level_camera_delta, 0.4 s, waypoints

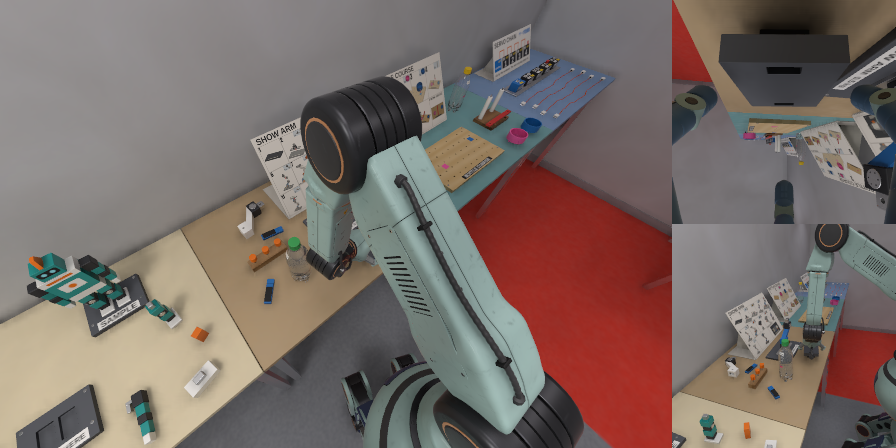R 99 685 427, 47 64 61, -49 -38 78, 113, tips 0 -64 147, 56 32 147, -55 32 147. Base. Camera 780, 0 82 58, 100 0 0

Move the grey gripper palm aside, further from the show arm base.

R519527524500501500501t500500500i500500500m500500500 B500500500
